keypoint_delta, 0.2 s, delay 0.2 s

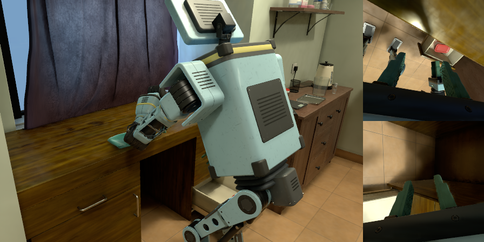R 172 795 1467, -70 70 17, -64 -71 29, 36. L -59 572 1400, 25 96 15, 37 -24 90, 60. Base. Camera 1399, 1 36 93, 100 -4 0

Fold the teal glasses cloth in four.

R500500501500499499500500500 L501500500499499500499499500 B507521514
